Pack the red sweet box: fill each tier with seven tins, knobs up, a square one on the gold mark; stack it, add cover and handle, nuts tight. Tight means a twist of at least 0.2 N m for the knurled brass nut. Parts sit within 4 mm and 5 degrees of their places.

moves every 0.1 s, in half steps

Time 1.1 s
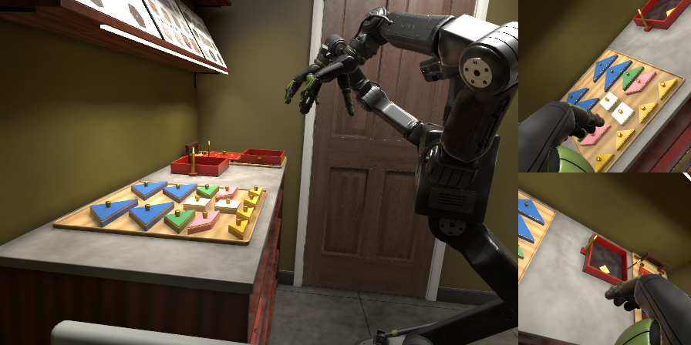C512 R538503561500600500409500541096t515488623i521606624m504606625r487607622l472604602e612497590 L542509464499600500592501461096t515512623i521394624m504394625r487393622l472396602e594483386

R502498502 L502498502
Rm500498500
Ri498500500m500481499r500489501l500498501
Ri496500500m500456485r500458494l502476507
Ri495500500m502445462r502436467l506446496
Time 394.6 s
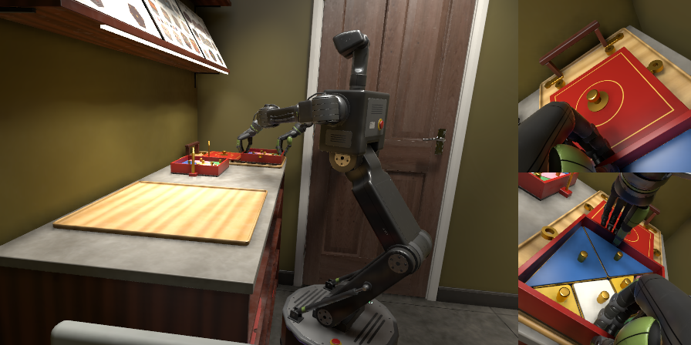C512 R534574695492599489402494517001t515539624i521555625m505556625r487556622l472556610e637513708 L481574698502599511599500484001t515461624i519446625m505445625r488445622l471446610e511521609

R499480496 L501478494
R500478498l502496498 L501480494
R500478498 L501482496
R500482498 L501484496
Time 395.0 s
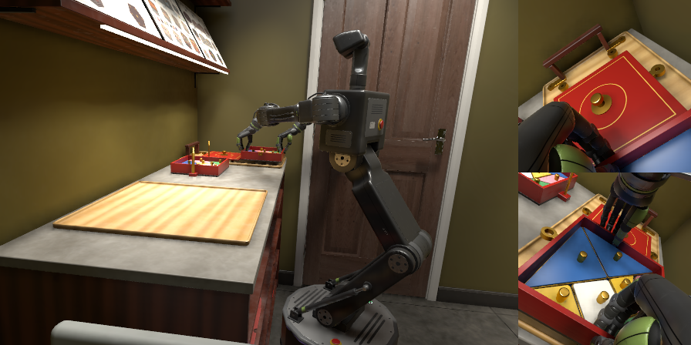C512 R534571695492599489402494517001t515539624i521555625m505556625r487556622l472556609e637512708 L481571698502599511599500484001t515461624i519446625m505445625r488445622l471446610e510520608

R499486496 L501484496
R499488496i499484493l501497499
R501490496 L503490493
hold
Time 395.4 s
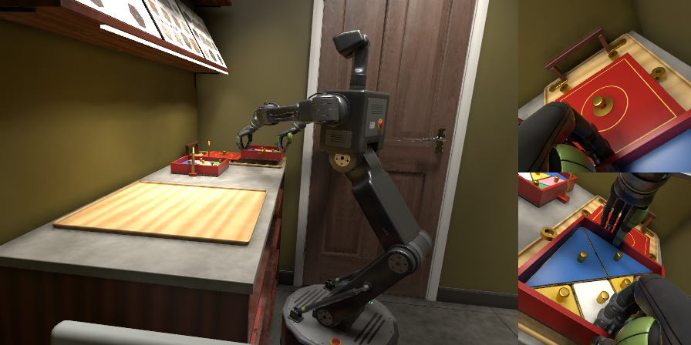C512 R534569695492599489402494517001t515539624i522555625m505556625r487556622l472556609e637512708 L481570698502599511599500484001t515461624i519446625m505445625r488445622l471446610e510519608

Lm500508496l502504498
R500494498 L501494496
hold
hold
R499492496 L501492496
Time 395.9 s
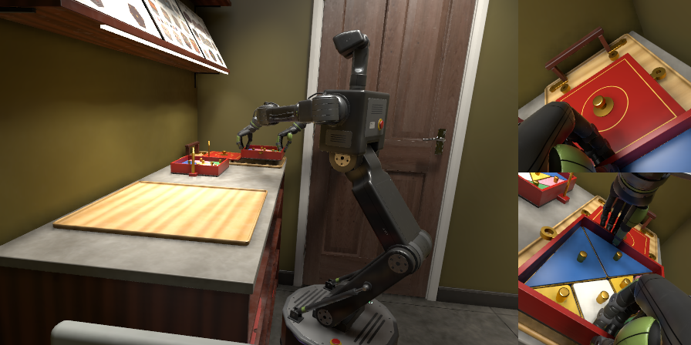C512 R534569695492599489402494517001t515539624i522555625m505556625r487556622l472556609e637512708 L481570698502599511599500484001t515461624i519446625m504445625r488445622l472446609e510519608

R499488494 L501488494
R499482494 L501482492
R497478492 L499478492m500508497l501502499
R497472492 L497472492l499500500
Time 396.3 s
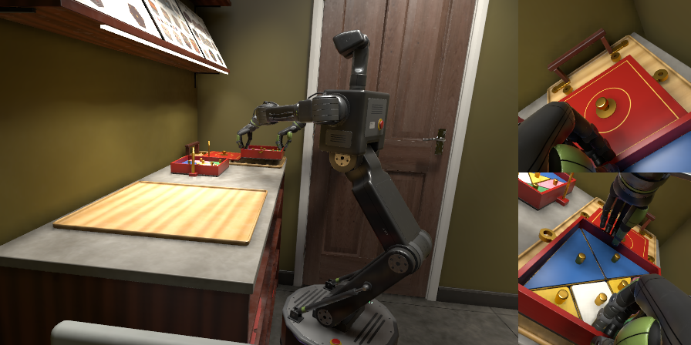C512 R534567694492599489402494518001t515540624i522555625m505556625r487556622l473553608e637511708 L481567697502599511599500484001t515461624i519445626m504445625r488445622l473449608e509518608

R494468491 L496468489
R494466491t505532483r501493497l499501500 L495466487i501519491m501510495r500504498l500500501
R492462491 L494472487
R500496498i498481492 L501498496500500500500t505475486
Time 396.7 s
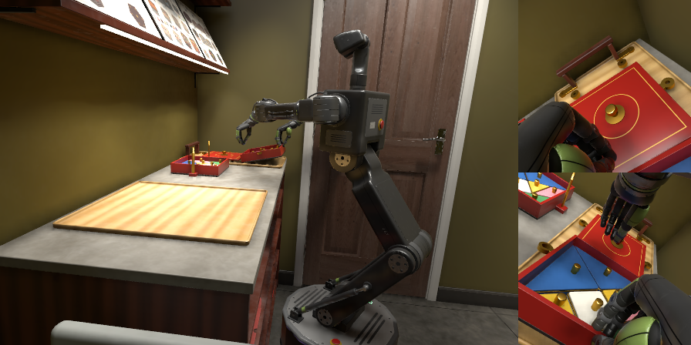C512 R532561693492599489402494518001t515541623i522557626m505557625r487557622l473554608e636509709 L480561696502599511599500485000t515452621i519446625m504450624r488450619l473449609e507515607

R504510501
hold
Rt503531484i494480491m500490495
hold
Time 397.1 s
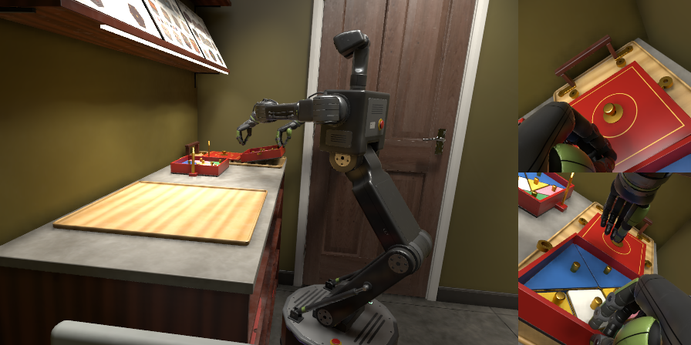C512 R533563693492599489402494518001t518540624i527556626m505556625r487556622l473554608e636510709 L480562696502599511599500484000t515452621i520446626m504450624r488450619l473449609e508516607

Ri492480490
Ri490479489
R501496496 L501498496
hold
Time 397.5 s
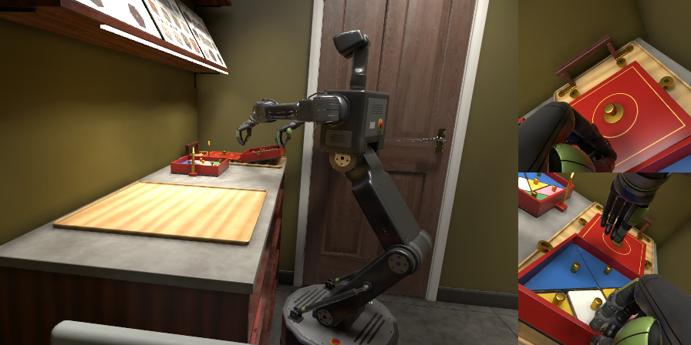C512 R533563693492599489402494518001t517540624i523556625m504556625r487556622l473554608e636510709 L480562696502599511599500484000t515452621i520446626m504450624r488450619l473449609e508516607

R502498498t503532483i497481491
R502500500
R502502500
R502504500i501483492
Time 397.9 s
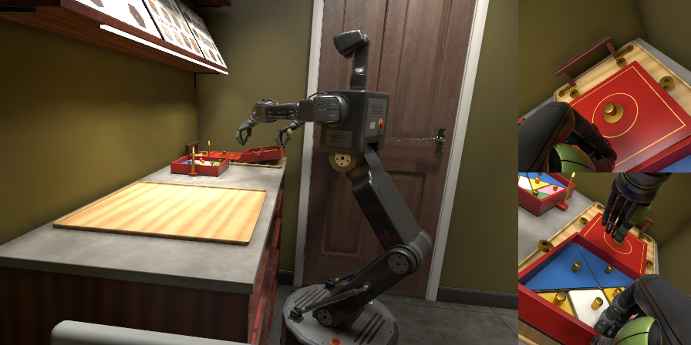C512 R533564693492599489402494517001t516540624i518556625m504556625r487556622l473554608e636511709 L480562696502599511599500484000t515452621i520446626m504450624r488450619l473449609e508516607

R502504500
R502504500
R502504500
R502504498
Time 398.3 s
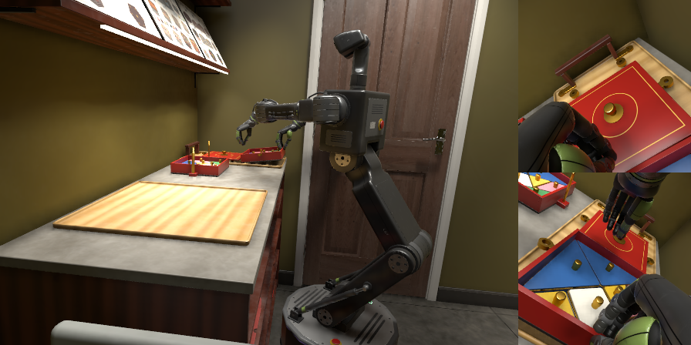C512 R534566694492599489402494517001t517540624i520556625m504556625r487556622l473554608e637511709 L480562696502599511599500484000t515452621i520446626m504450624r488450619l473449609e508516607

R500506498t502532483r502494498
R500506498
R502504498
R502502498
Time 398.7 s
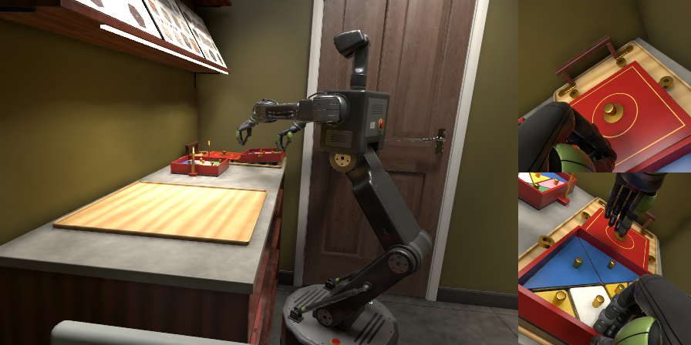C512 R534568694492599489402494518001t516540624i520556625m504556625r488556622l473554608e637512708 L480562696502599511599500484000t515452621i520446626m504450624r488450619l473449609e508516607

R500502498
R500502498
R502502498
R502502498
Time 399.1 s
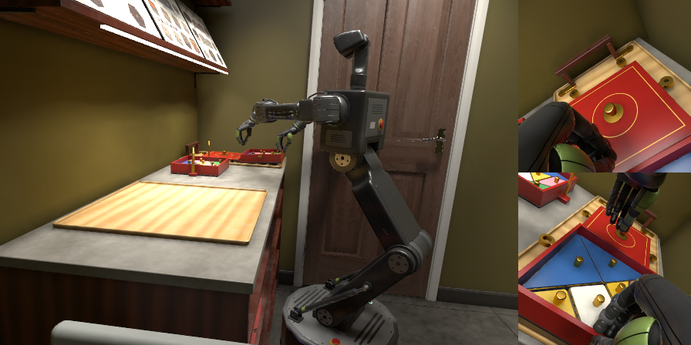C512 R534570694492599489402494518001t516539624i520555625m504556625r488556622l473554608e637513708 L480562696502599511599500484000t515452621i520446626m504450624r488450619l473449609e508516607

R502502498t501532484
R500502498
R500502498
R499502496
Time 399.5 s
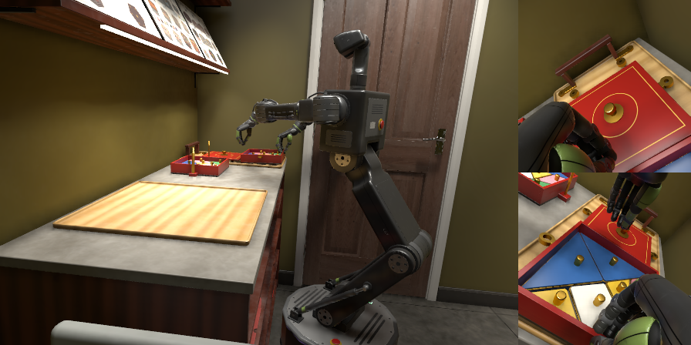C512 R534571694492599489402494518001t516539624i520555625m504555625r488555622l473554608e637513708 L480562696502599511599500484000t515452621i520446626m504450624r488450619l473449609e508516607

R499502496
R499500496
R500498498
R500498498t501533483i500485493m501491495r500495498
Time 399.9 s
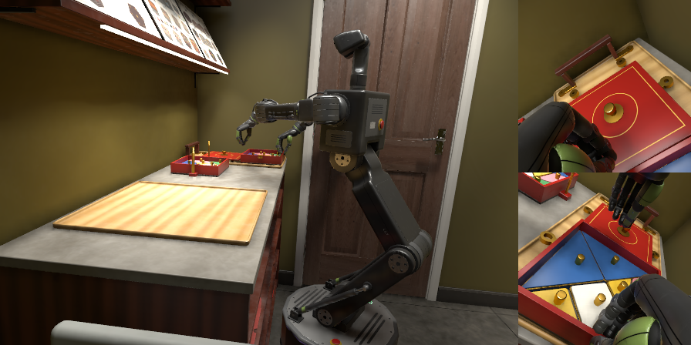C512 R534573694492599489402494518001t516539624i520555624m504555625r488555622l473554608e637514708 L480562696502599511599500484000t515452621i520446626m504450624r488450619l473449609e508516607

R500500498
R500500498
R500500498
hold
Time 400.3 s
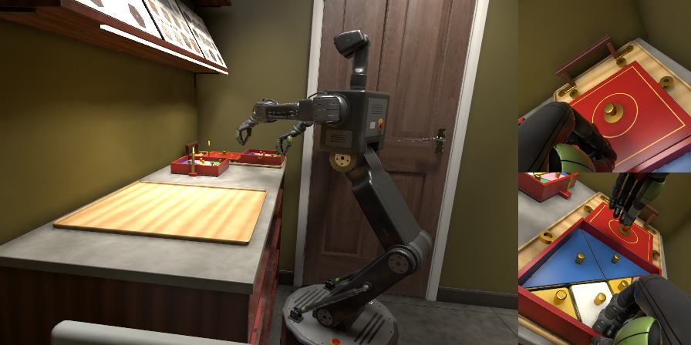C512 R534574694491599489402493518001t516539624i520555624m505555624r488555622l473554608e637514708 L480562696502599511599500484000t515452621i520446626m504450624r488450619l473449609e508516607

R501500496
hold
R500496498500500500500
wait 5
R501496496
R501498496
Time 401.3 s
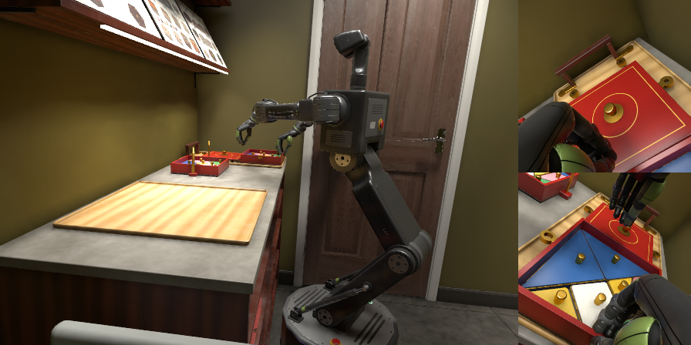C512 R534574694491599489402493517001t516539624i520555624m505555624r488555622l473554608e637514708 L480562696502599511599500484000t515452621i520446626m504450624r488450619l473449609e508516607

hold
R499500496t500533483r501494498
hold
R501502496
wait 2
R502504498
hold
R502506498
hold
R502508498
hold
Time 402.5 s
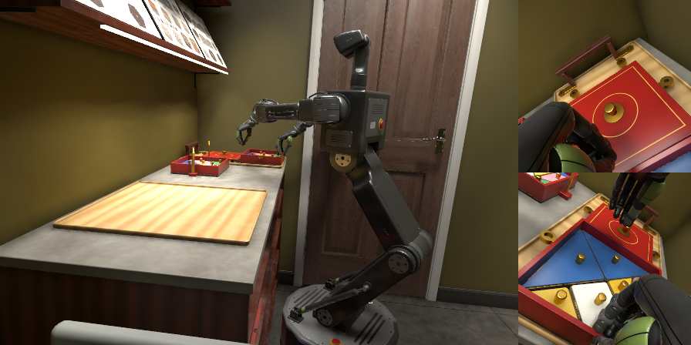C512 R534574694491599489402493517001t516539624i520555624m505555624r488555622l473554608e637515708 L480562696502599511599500484000t515452621i520446626m504450624r488450619l473449609e508516607

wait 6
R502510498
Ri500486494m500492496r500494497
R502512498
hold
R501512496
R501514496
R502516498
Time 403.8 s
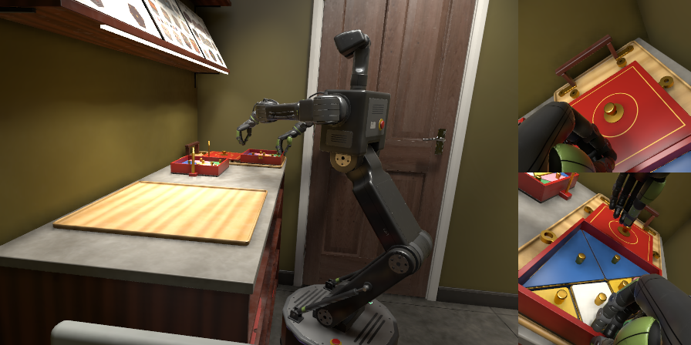C512 R534574694491599489402493517001t516539624i523555624m505555624r487555621l473554608e637515708 L480562696501599511599500484000t515452621i520446626m504450624r488450619l473449609e508516607

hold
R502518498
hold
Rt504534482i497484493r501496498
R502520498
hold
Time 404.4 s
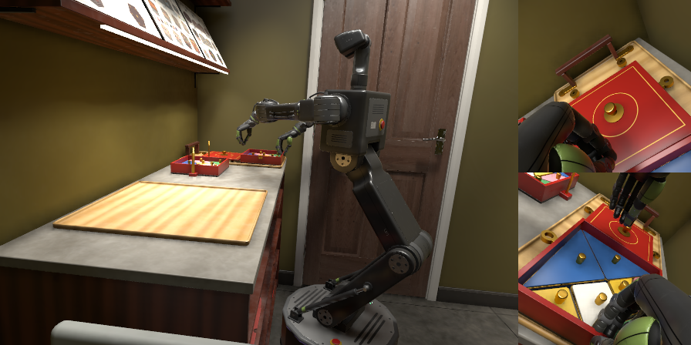C512 R534574694490599489402492517001t516540624i520555625m505555624r488555621l473554608e637515708 L480562696501599511599500484000t515452621i520446626m504450624r488450619l473449609e508516607

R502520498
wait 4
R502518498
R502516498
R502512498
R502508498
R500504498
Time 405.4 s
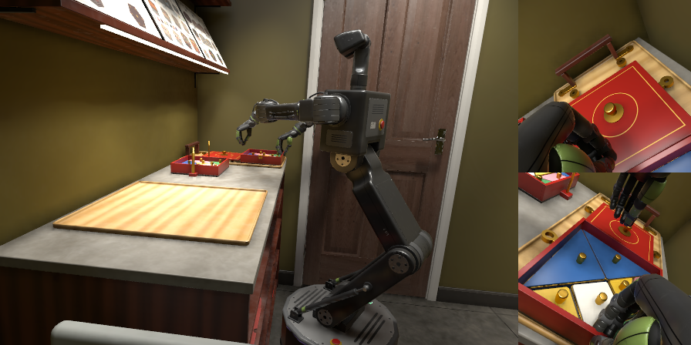C512 R534574694491599489402493517001t516540624i520555625m505556624r488556621l473554608e637515708 L480562696502599511599500484000t515452621i520446626m504450624r488450619l473449609e508516607

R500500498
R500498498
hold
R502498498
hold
